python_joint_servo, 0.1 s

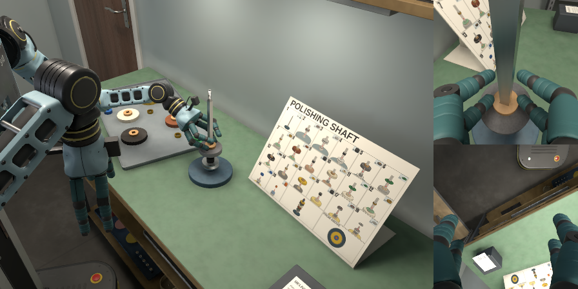R joints 49 82 -22 127 -77 115 135, 339 -332 353, 0 0 -100, 0 100 0, 112, tips 19 -66 131, 19 66 131, -19 66 131, -19 -66 131. L joints 22 17 -21 87 52 -48 56, 621 81 141, 62 -61 -50, -70 -72 0, 25, tips 19 21 131, 19 -20 131, -19 -23 132, -19 23 131. Torso joints 744. Base. Camera 453 -816 812, 16 78 -60, 98 -20 0
right.servo_j([0.853, 1.427, -0.376, 2.224, -1.342, 2.008, 2.360])
right.gripper.move(0.112)
right.move_thumb(0.019, -0.066, 0.131)
right.move_index(0.019, 0.066, 0.131)
right.move_middle(-0.019, 0.066, 0.131)
right.move_ring(-0.019, -0.066, 0.131)
left.servo_j([0.378, 0.289, -0.362, 1.518, 0.914, -0.837, 0.978])
left.gripper.move(0.025)
left.move_thumb(0.019, 0.021, 0.131)
left.move_index(0.019, -0.020, 0.131)
left.move_middle(-0.019, -0.023, 0.132)
left.move_ring(-0.019, 0.023, 0.131)
torso.move(0.744)
base.move(0.000, 0.000, 0.000)

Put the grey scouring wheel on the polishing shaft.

right.servo_j([0.853, 1.428, -0.376, 2.224, -1.341, 2.007, 2.360])
left.servo_j([0.359, 0.275, -0.371, 1.451, 0.941, -0.777, 0.909])
left.gripper.move(0.026)
left.move_index(0.019, -0.021, 0.131)
left.move_middle(-0.019, 0.008, 0.118)
left.move_ring(-0.019, -0.008, 0.118)
